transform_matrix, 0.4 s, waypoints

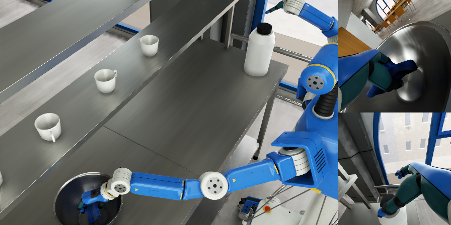R 417 -547 418, 71 -29 -65, -37 -93 0, 96, tips 15 -13 123, 21 106 124, 4 106 125. L 715 660 66, 11 7 -99, -80 -58 -13, 26, tips 15 -26 124, 20 -66 125, 3 -68 125. Camera 116 1158 1286, 34 -63 -70, -88 -47 0
right matrix: 0.598 -0.374 0.709 0.417 -0.242 -0.927 -0.285 -0.547 0.764 -0.001 -0.645 0.418; gripper: 0.096; thumb: 0.015 -0.013 0.123; index: 0.021 0.106 0.124; middle: 0.004 0.106 0.125
left matrix: 0.585 -0.804 0.107 0.715 -0.811 -0.580 0.074 0.660 0.003 -0.130 -0.991 0.066; gripper: 0.026; thumb: 0.015 -0.026 0.124; index: 0.020 -0.066 0.125; middle: 0.003 -0.068 0.125

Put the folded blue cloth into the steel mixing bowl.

right matrix: 0.598 -0.374 0.709 0.416 -0.243 -0.927 -0.285 -0.548 0.764 -0.002 -0.645 0.418; thumb: 0.015 -0.012 0.123
left matrix: 0.589 -0.801 0.108 0.716 -0.808 -0.584 0.075 0.660 0.003 -0.132 -0.991 0.051; gripper: 0.012; thumb: 0.017 -0.055 0.114; index: 0.020 -0.046 0.117; middle: 0.004 -0.058 0.121
